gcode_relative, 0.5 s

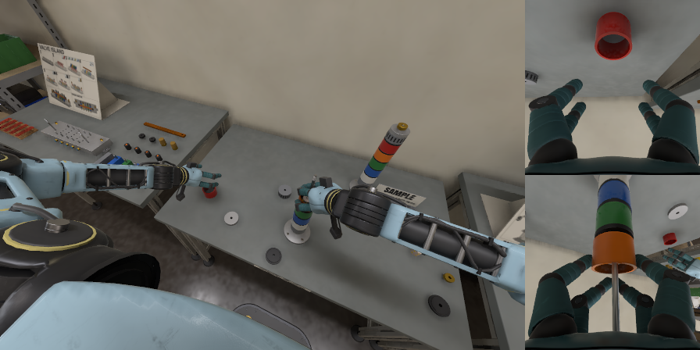R 461 41 247, 52 46 -72, -66 75 0, 49, tips 19 -31 130, 19 34 131, -19 5 130, -19 -6 130. L 478 430 111, 69 -7 -72, 9 100 0, 80, tips 18 48 131, 19 -48 131, -19 -48 131, -19 48 131. Base. Camera 123 33 714, 57 26 -78, 41 -91 0

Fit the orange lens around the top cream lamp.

T1 G91 G1 X0.8 Y1.9 Z-2.1 A0.0 B0.0 C0.0 S34.5
T2 G91 G1 X0.0 Y0.0 Z0.0 A0.0 B0.0 C0.0 S80.6
